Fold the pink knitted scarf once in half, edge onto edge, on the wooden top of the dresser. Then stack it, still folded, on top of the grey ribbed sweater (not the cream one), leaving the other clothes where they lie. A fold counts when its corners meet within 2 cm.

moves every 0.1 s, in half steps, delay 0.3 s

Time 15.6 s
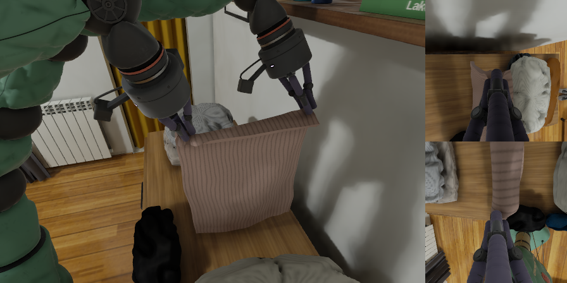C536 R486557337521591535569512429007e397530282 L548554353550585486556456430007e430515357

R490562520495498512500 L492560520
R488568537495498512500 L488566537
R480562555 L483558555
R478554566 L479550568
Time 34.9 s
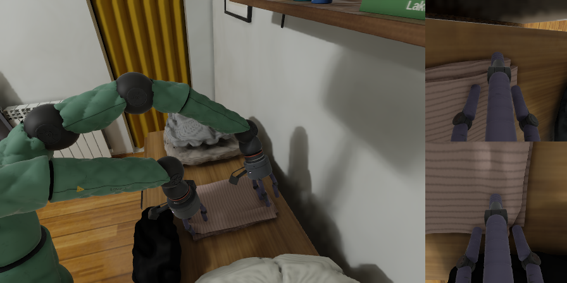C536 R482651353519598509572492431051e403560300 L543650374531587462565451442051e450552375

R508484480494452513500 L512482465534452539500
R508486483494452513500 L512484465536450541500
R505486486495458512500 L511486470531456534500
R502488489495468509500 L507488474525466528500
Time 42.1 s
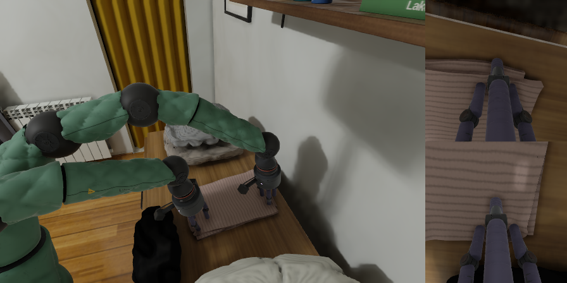C536 R484656357519598508579490440037e404568303 L544656379516599507579491440033e457555364

R486502504500500500490 L487500505501502501490
R487502502500500500490 L490500505501502501493
R490500502500500500490 L493500502500500500494
R494500500500500500490
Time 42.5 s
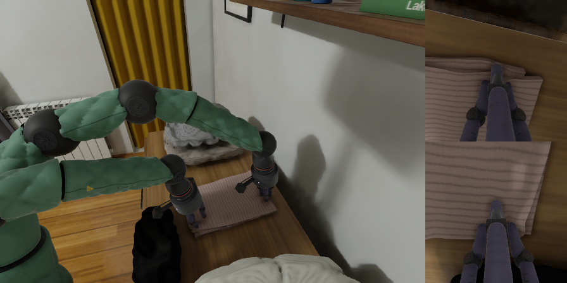C536 R483656358519598508579490440032e404568304 L543656380516599507580491440014e456554365

R494500500500500500492
R496502499500500500493
R494502497500500500495
R494502497499500501495
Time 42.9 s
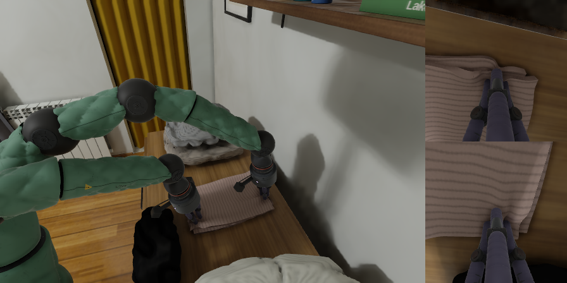C536 R482656359519598508579489440013e403567304 L542656381516599507579491440007e455554366

hold
hold
hold
R496488496494498497500 L496488502500498500500
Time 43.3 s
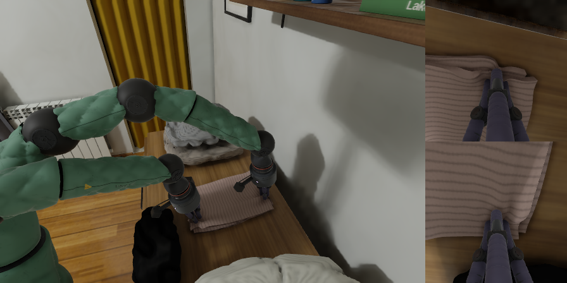C536 R482656359520598508579489439009e403567304 L542656381516599507579491440007e455554366

R498474493486498495500 L497474506499496499500
R504464487478494491500 L502466513493492496500
R509460481474492490500 L509462517487490494500
R513466477476492491500 L512464519485490492500
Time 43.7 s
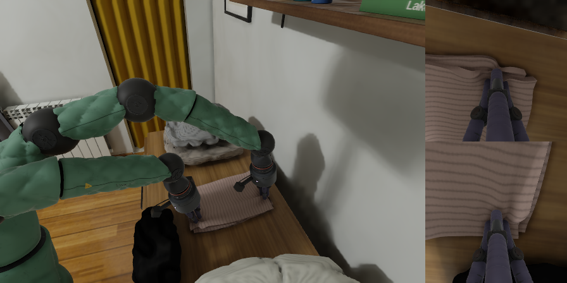C536 R482655359520598507579488440008e403567305 L542655381515599507580492440007e455553366

R513474477477492493500 L515468516485490492500
R506482484 L511478512
R498490490 L506484505496496496500
L503490503
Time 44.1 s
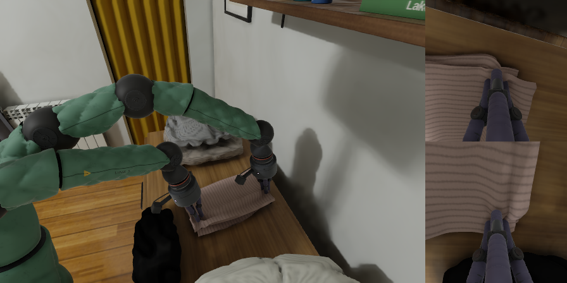C536 R485649356525596494581475446008e402566307 L543650384518598500583485445007e454552368

R493496496497500500500 L503490503
hold
hold
hold
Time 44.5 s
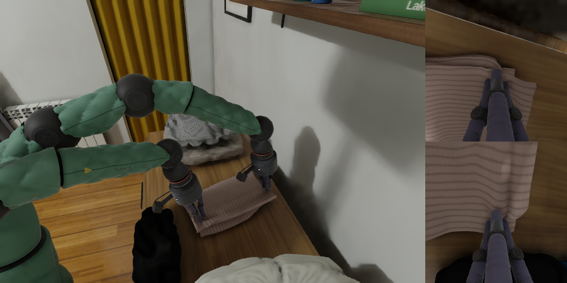C536 R486647355527596490581471449008e402567308 L544649385519598497584483448007e454552369

R486508504509504505500 L495502493506502500500
R481520509517506508500 L489512482510506501500
R478528512522508509500 L486520479513510501500
R479530511523508510500 L489520482513510501500
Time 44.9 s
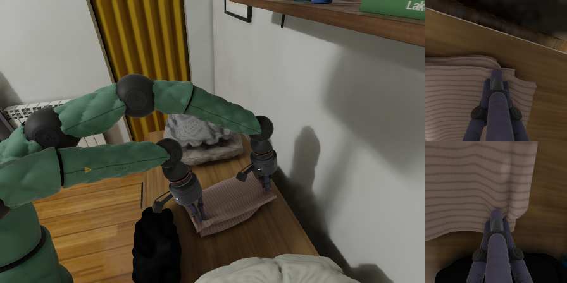C536 R486648355528596490581471449008e401567309 L544649385518598497584483448007e454552369

R482526511523508510500 L492520488511508502500
R485524508522506509500 L494520492510508504500
R490516505516504506500 L494514495
R493506502 L494504497504502501500
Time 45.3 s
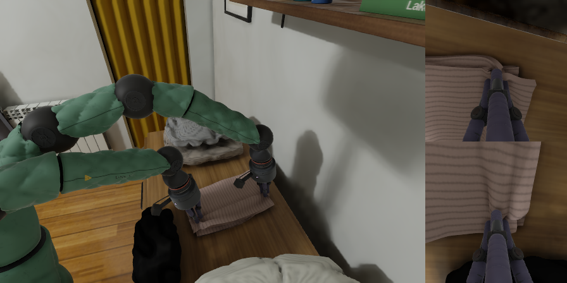C536 R483653357522597500580482442008e402567307 L542653382517598503581488442007e454552367

L496502499
hold
hold
hold
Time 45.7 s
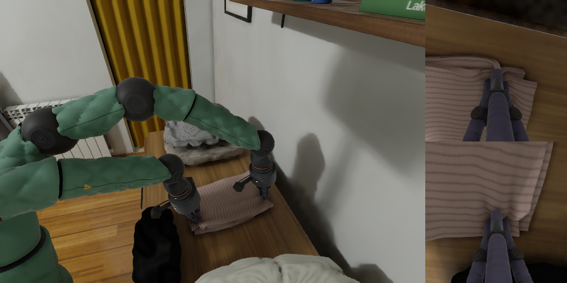C536 R482655358520598508579489439008e403566304 L541655381516599507579492440007e455553366

R497502497500500500510 L500502497500500500511
R500502494500500500525 L501502496500500500526
R504500493 L504502493
R507500490499500501538 L507500490500500500540
R509498490 L508498488500500500538
R508498488500500500500 L508496488
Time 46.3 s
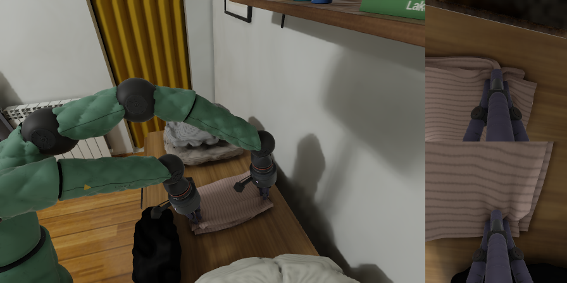C536 R482655358520598508579489440013e403566304 L542655381516599507579492440007e455553365

R508498488 L508498488
R509496490 L509498490
R509498490 L508498491
R507498493 L505498494
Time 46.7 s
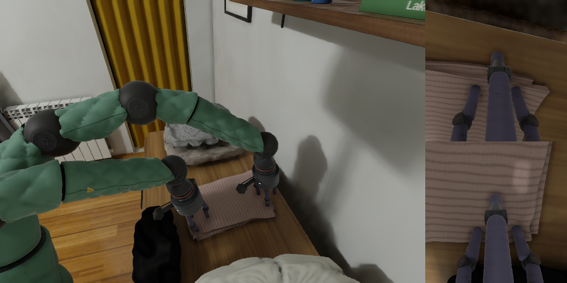C536 R484656357519598508579490440051e404568303 L544656379515599507579492440051e456555364

R503498494
hold
hold
hold
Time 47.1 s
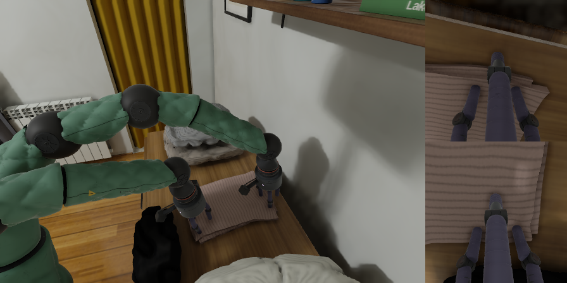C536 R486655355519598508579490439051e405569302 L545656378515599507579492440051e458556363

R497480497 L497480497
R497464497500496500500 L497464494499496499500
R498450490496484502500 L492452479497484503500
R498450482493470505500 L485452462493470507500
R497458473490458508500 L480460447491458510500
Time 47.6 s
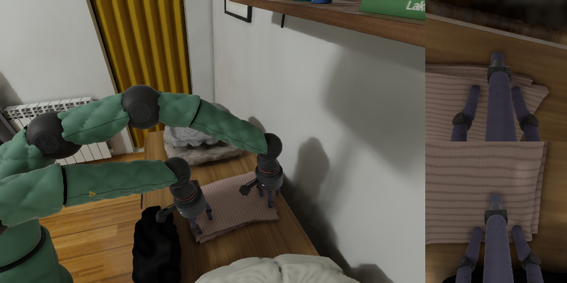C536 R486655355519598508579490439051e405569302 L546655378515599507579492440051e457556363

R498466469490452508500 L480468444489452512500
R498470469489452506500 L479472443489450515500
R499470472489454506500 L480476447491454513500
R496476478490462505500 L484478455492462512500
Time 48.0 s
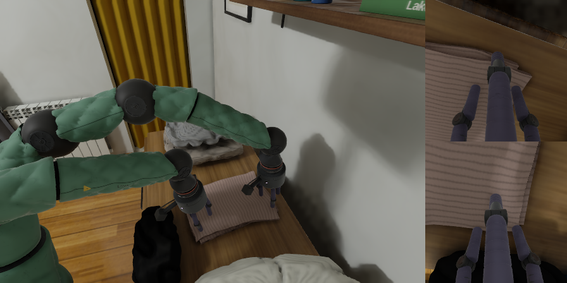C536 R487647352516599507588490453051e406565301 L544648372511599506588493453052e457552361

R495482482493472505500 L487482467493472507500
R495490487496484504500 L491488481496484504500
R497492494
hold
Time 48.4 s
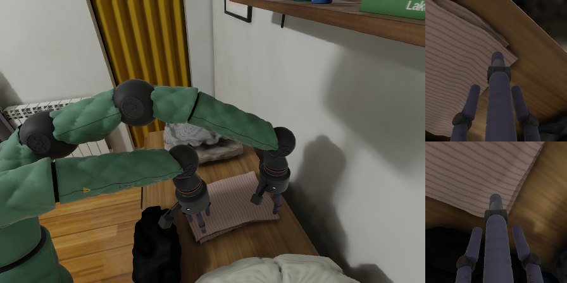C536 R487642348510599505598491481051e407565299 L541644363502600502598499481052e457551357

hold
hold
hold
hold
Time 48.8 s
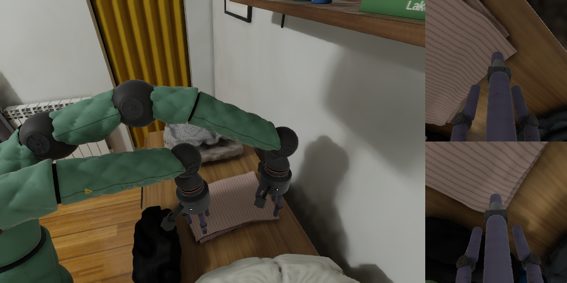C536 R487641346507600504599493488051e408566299 L540643360500600500599500488052e458551356

R494498497
hold
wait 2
R497508494507500501500 L498512493500512500494
R500522492514500505500 L501528487500524500488
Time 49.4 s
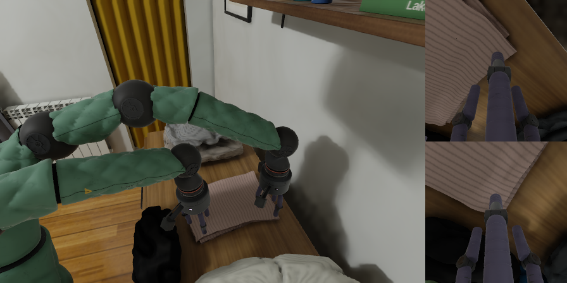C536 R487642346507600504599493488051e408566299 L540643360500600500599500487052e458551356

R501532490520498508500 L503542481500534500500
R502532491522498509500 L505546480500534500500
R503520494516500506500 L502540486500526500500
R498508496509500502500 L498534493
